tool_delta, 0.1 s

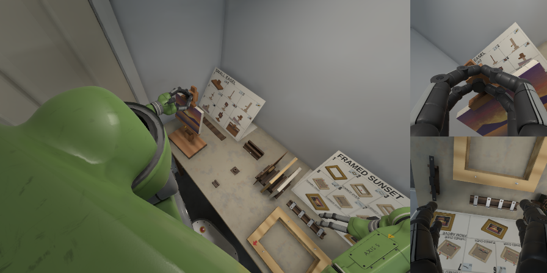R 495 672 29, 0 100 0, -75 0 66, 126, tips 18 -74 147, 18 74 147, -18 74 147, -18 -74 147. L -81 492 569, 72 17 67, 40 69 -61, 0, tips 18 9 143, 18 -3 142, -18 -17 146, -18 18 146. Base. Head 42 55. Camera 853, 0 82 57, 100 0 0

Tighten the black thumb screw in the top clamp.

R500500500i500500500 L501500496499500506512t500509502i500488503m500501499r500498499 B500500500
